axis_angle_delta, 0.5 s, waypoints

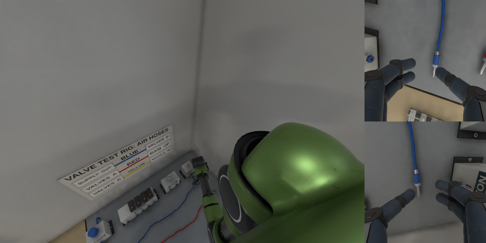R 336 -358 923, 23 3 -97, 96 13 24, 30, tips 0 -24 145, 12 23 147, -12 23 147. L 271 258 925, 23 3 -97, -96 -12 -23, 30, tips 0 24 145, 12 -23 146, -12 -23 146. Base. Head -36 42. Camera 104 -50 1852, 60 -43 -68, -59 -81 0

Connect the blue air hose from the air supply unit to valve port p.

right position: -0.3 0.0 0.1; rotation: -0.01 -1.00 -0.08 0.2; thumb: 0.0 0.0 0.0; index: 0.0 0.0 0.0; middle: 0.0 0.0 0.0
left position: -0.3 0.0 0.1; rotation: 0.48 -0.87 0.12 0.4; gripper: 3.0; thumb: 0.0 0.0 0.0; index: 0.0 0.0 0.0; middle: 0.0 0.0 0.0
base: 0.0 0.0 0.0
